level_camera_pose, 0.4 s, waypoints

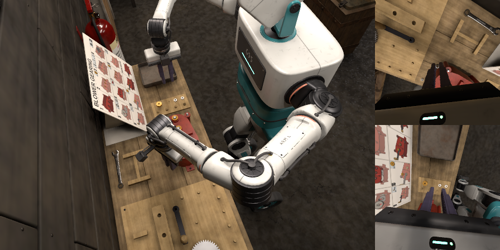R -146 855 764, 0 100 0, 95 0 30, 24. L -124 895 392, 0 100 1, -77 -1 64, 12. Base. Camera 1824, -6 85 53, 100 7 0
R464714441500600500595500530024 L469724348500600501423499564012 B500500500

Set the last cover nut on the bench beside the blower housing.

L470741342500600499446501584000
